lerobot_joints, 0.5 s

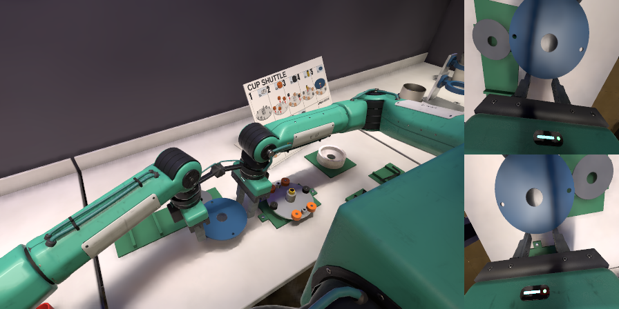R joints 74 18 -88 110 -105 85 -1, 453 46 920, -1 13 -99, 100 4 -1, 45. L joints 63 51 -74 126 75 -90 -17, 448 190 922, -1 -9 -100, -100 -4 1, 44. Torso joints 664. Base. Camera 78 286 1471, 68 -36 -64, -47 -88 0
{"right_j1.pos": 73.6, "right_j2.pos": 17.7, "right_j3.pos": -87.6, "right_j4.pos": 109.8, "right_j5.pos": -105.2, "right_j6.pos": 85.2, "right_j7.pos": -0.6, "right_grip.pos": 41, "left_j1.pos": 62.9, "left_j2.pos": 51.4, "left_j3.pos": -74.5, "left_j4.pos": 125.5, "left_j5.pos": 74.8, "left_j6.pos": -89.8, "left_j7.pos": -16.5, "left_grip.pos": 40, "t1.pos": 663.7, "forward.pos": 0.0, "left.pos": 0.0, "turn_left.pos": 0.0}

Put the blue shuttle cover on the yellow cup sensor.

{"right_j1.pos": 74.1, "right_j2.pos": 18.5, "right_j3.pos": -86.4, "right_j4.pos": 112.1, "right_j5.pos": -104.3, "right_j6.pos": 85.1, "right_j7.pos": 0.6, "right_grip.pos": 40, "left_j1.pos": 63.6, "left_j2.pos": 50.4, "left_j3.pos": -73.5, "left_j4.pos": 127.1, "left_j5.pos": 76.1, "left_j6.pos": -90.1, "left_j7.pos": -14.2, "left_grip.pos": 40, "t1.pos": 663.7, "forward.pos": 0.0, "left.pos": 0.2, "turn_left.pos": 0.0}
